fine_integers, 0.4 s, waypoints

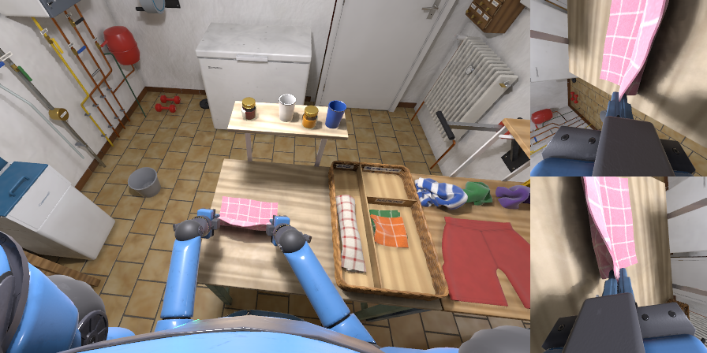R 474 13 99, 59 26 -77, 79 0 61, 6. L 476 239 100, 61 -7 -79, -79 0 -61, 2. Base. Head 6 54. Camera 103 7 918, 58 6 -81, 10 -99 0
47376,1259,9856,18353,20108,9094,596,47617,23878,9955,-18445,18836,-6996,183,0,0,0,1003,9460

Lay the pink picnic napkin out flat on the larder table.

44126,1237,6491,18163,19943,9290,600,44265,23825,6582,-18333,18739,-7122,388,-13,-12,1,1003,9460
